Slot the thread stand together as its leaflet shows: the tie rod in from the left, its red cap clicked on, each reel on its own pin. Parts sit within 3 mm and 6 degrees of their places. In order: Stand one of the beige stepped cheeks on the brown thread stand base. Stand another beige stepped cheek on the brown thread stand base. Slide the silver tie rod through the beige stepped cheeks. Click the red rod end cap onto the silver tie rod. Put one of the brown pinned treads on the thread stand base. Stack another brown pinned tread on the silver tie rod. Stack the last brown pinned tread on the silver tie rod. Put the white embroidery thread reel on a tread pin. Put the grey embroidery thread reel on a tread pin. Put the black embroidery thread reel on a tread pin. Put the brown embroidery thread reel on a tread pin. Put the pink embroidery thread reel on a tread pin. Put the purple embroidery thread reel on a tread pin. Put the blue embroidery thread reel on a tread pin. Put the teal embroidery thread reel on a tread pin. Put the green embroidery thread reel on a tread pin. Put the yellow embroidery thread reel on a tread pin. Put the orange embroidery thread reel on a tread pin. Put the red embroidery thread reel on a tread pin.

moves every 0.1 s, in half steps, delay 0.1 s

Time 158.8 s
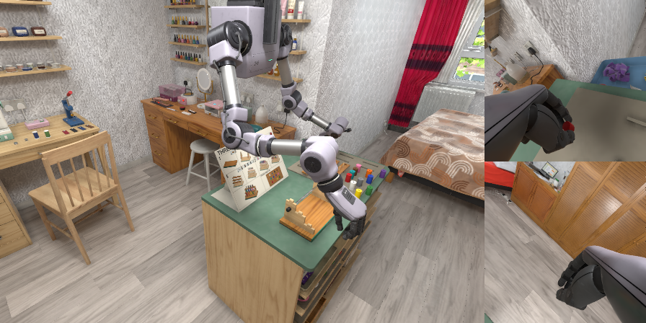C530 R573626376500600500584500446004t515537625i521556625m505555625r488557622l470557609e497588447 L639677611500600500529500404011t515467624i522440626m505442625r489460560l473462554e571598600

L500492500
Lr500499499l500499499
hold
R500502502 L500500498
R495510508508504497500 L499500486494504500500
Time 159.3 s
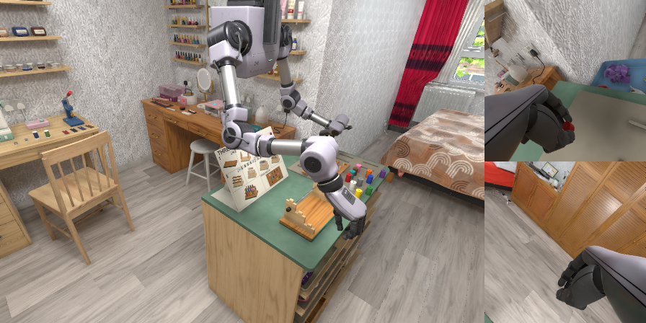C530 R573626376500600500584500446004t515537625i521556625m505555625r488557622l470557609e497588448 L639674611500600500529500404011t515467624i522440626m505442625r488458558l472461552e571598601

R489518515516506497500 L498500470486510499500
R481528523524510494500 L493500454478518499500
R476536530530512492500 L492500442472522500500
R472540536534514492500 L492498436470522500500
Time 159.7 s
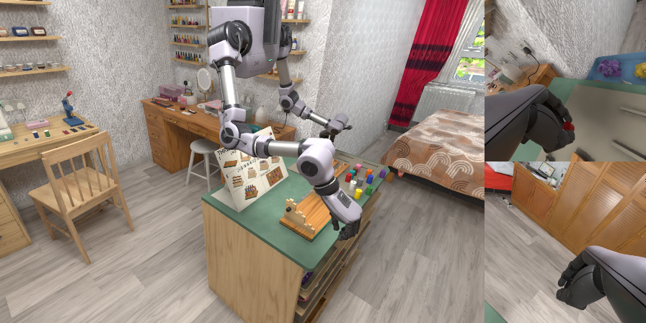C530 R571629380503599510581504442004t515537625i521556625m505555625r488557622l470557609e494589447 L638674605500600490522491403011t515467624i522440626m505442625r488458558l472461552e568599602

R474540536534514492500 L492498434468524500500
R474538536534514494500 L490496435468524500500
R474538538534514494500 L488496437470522500500
R474538538532514492500 L488496437470522498500
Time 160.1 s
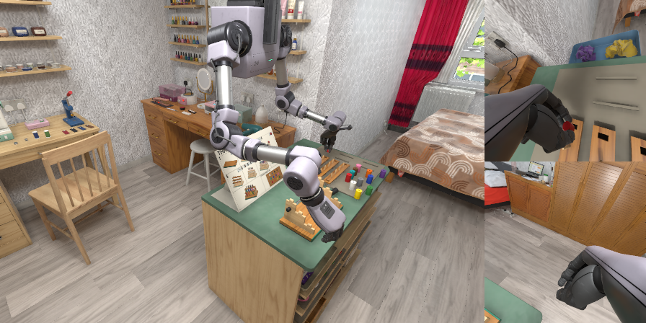C530 R565638389511593534575515436004t515537625i521556625m505555625r488557622l470557609e486590448 L636673590496595468505468405011t515467624i522440626m505442625r488458558l472461552e562600603

R473538540532514492500 L488496437468524498500
R471540542534516494500 L486496435468524500500
R473536540534516494500 L486494435468524500500
R473536540534516494500 L484494433468524498500
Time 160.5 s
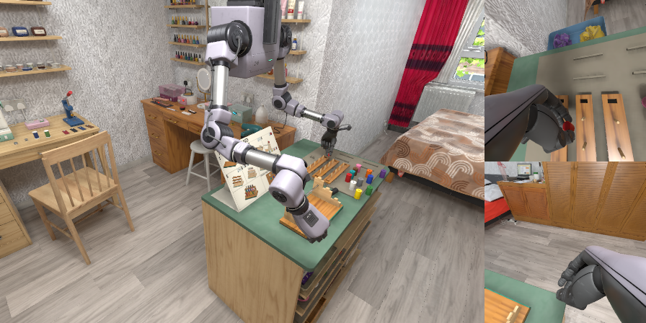C530 R560646398521582554569527433004t515537625i521556625m505555625r488557622l470557609e478590449 L633672575489585449489448415011t515467624i522440626m505442625r488458558l472461552e558600604

R473536542532514494500 L482496437470522498500
R471536542532516494500 L482496435470522498500
R473534542532516494500 L482498435470522498500
R473532544532516494500 L480498435468522498500
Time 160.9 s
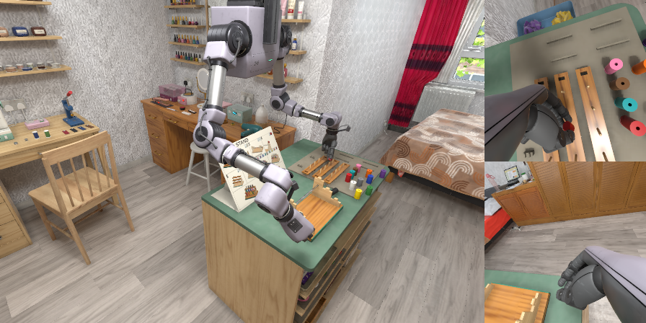C530 R554653408532565569563540433004t515537625i521556625m505555625r488557622l470557609e471590451 L629670560479571433475430433011t515467624i522440626m505442625r488458558l472461552e555601603

R471532546532516494500 L480498435468522498500
R471532548532516494500 L478498435470522496500
R473530546532518494500 L478498433468522496500
R473530548534518494500 L476496433468522496500
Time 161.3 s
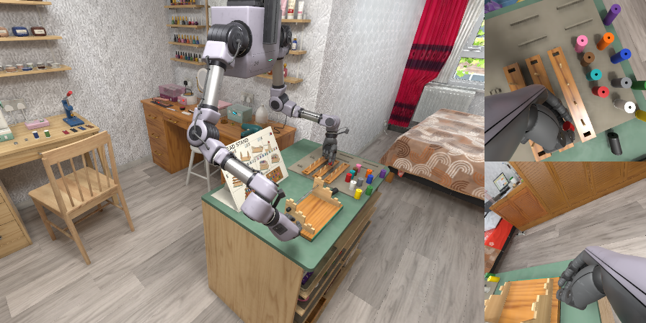C530 R549660419543545578557553437004t515537625i521556625m505555625r488557622l470557609e465591454 L624669545468555423464418456011t515467624i522440626m505442625r488458558l472461552e554602600

R473530548532518496500 L476496435468522496500
R475526546530518496500 L474498436470522496500
R477524546532518494500 L474498436468522496500
R481522543532518494500 L474498438468520496500
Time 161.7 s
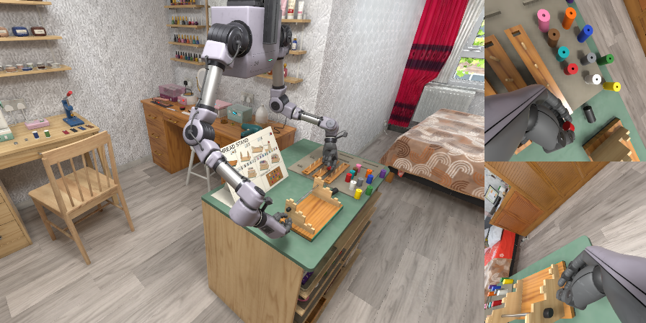C530 R544665429556524579551565444004t515537625i521556625m505555625r488557622l470557609e461592458 L617668530456537418456412484011t515467624i522440626m505442625r488458558l472461552e554602596

R487520541530518494500 L474498438468520496500
R494516536526516496500 L474500442470520496500
R502516534522512497500 L474502444470520494500
R514512531512506497500 L474504448468520494500
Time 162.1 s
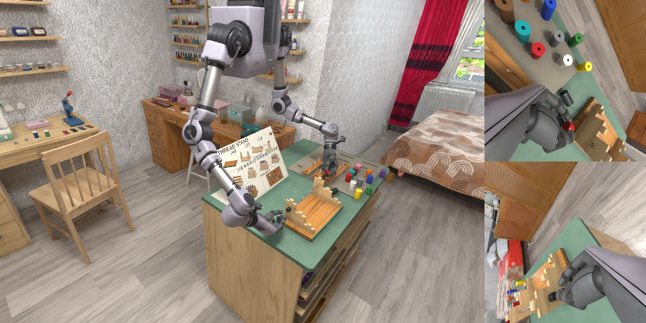C530 R541669438567504574547575453004t515537625i521556625m505555625r488557622l470557609e460593463 L611667517444518419453412513011t515467624i522440626m505442625r488458558l472461552e557602590

R520508525 L477506453470520494500
R513506513 L477510461474516494500
R506502504 L476514464478514495500
L474516470488508497500
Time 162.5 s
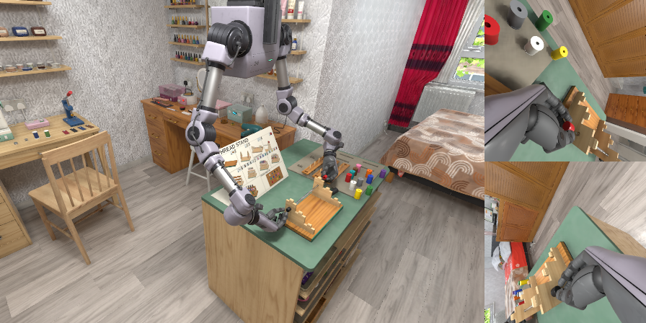C530 R544671443569499572547576456004t515537625i521556625m505555625r488557622l470557609e462595466 L605668506433503426453421539011t515467624i522440626m505442625r488458558l472461552e563601582

L478514475
L485510487
L496504496
hold
